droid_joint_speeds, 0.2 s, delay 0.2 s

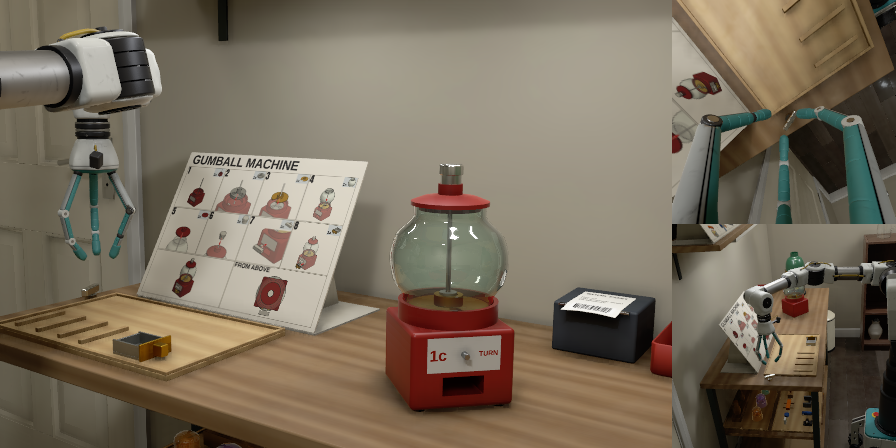R joints 102 -10 -99 48 -79 87 116, 585 213 96, -1 0 -100, -53 85 0, 44, tips 0 -29 200, 25 14 200, -24 14 200. Torso joints 279. Base. Camera -155 -1017 359, 74 65 -15, 66 -75 0

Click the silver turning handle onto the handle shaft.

[-0.01, -0.02, 0.00, -0.03, 0.00, -0.01, -0.04, 0.74, 0.000, 0.000, 0.000, 0.000, 0.000, 0.000, 0.000, 0.000, 0.000, 0.000, 0.000, 0.000, 0.00]
